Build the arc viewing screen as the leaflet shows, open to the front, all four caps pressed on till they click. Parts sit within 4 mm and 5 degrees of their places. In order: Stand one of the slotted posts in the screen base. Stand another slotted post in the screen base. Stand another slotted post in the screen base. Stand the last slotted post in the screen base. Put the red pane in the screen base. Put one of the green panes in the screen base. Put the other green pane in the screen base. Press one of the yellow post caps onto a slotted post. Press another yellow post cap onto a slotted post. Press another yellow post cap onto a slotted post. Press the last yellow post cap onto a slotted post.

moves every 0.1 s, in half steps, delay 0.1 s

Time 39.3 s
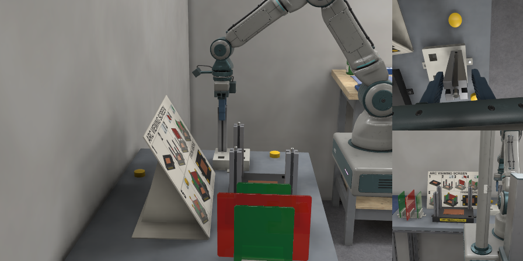C517 R520616662501600500512500599046e593512644

R499500498500500500460
R501500497500500500460
hold
hold
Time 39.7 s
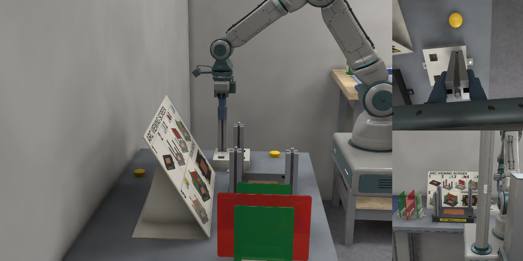C517 R520616661501600500512500599029e593512643

hold
hold
R500484500
R499466498
R501446497
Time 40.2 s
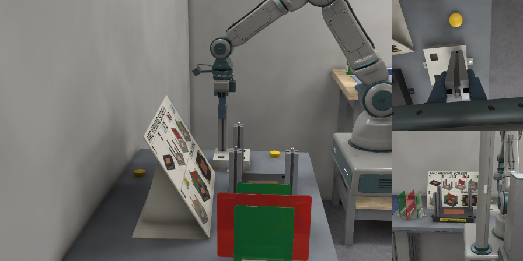C517 R520614661501600500512500599030e593511643

R504436495
R510442486
R517456475
R527474458
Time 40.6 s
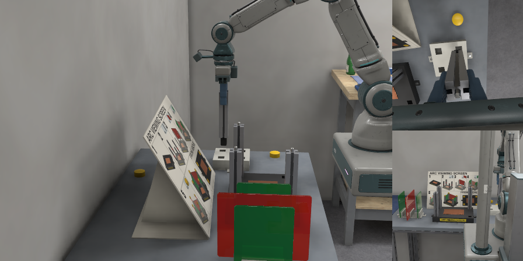C517 R521602659501600500512500599030e599508642

R537490444
R543498438
R544500440
R545500441
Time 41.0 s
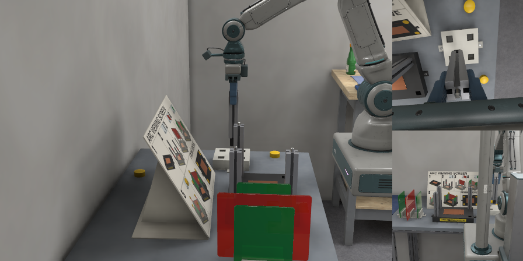C517 R529600647501600500512500599030e607504638

R545500441
R545498441
R545498441
R544500440
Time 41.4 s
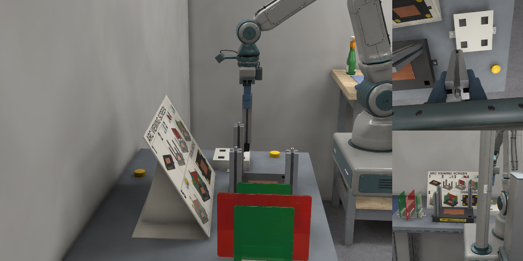C517 R539600634501600500512500599030e616501636

R545500437
R543500438
R543500438
R542502441
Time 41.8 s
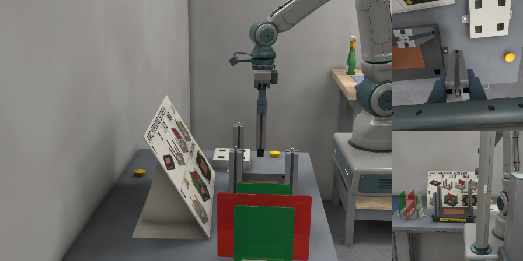C517 R549601621501600500512500599030e624500634

R544502440
R544502440
R544502440
R539508446
